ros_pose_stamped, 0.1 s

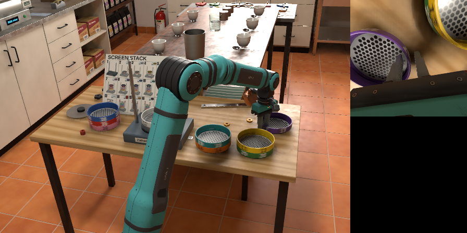R 819 -17 28, 0 0 -100, -96 28 0, 26. Base. Camera -422 -681 876, 62 61 -49, 67 -74 -6
pose: {position: {x: 0.8191, y: -0.0166, z: 0.0276}, orientation: {x: -0.600, y: 0.800, z: 0.002, w: 0.001}}
gripper: {position: 0.0261}
base: {forward: 0.0000, left: 0.0000, turn_left: 0.000}

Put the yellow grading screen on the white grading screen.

pose: {position: {x: 0.8187, y: -0.0173, z: 0.0492}, orientation: {x: -0.600, y: 0.800, z: 0.002, w: 0.002}}
base: {forward: 0.0000, left: -0.0001, turn_left: 0.000}
